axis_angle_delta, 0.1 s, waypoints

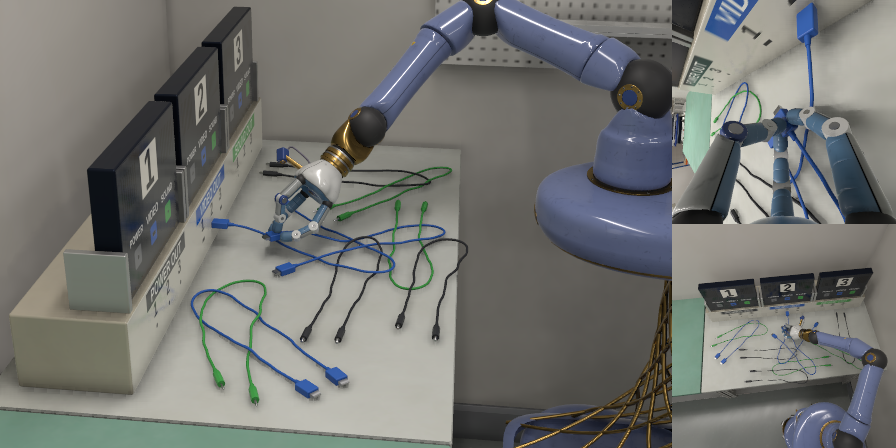R 682 188 848, 53 59 -60, -41 -44 -80, 10, tips 0 -6 142, 16 3 146, -16 4 146. Base. Camera 327 1836 1645, 14 -90 -42, -99 -16 1

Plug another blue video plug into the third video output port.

position: 2.5 -4.9 0.4; rotation: -0.08 0.07 -0.99 15.4; gripper: 0.0; thumb: 0.0 0.3 -0.1; index: -1.9 -0.3 -0.9; middle: 1.8 -0.4 -0.8
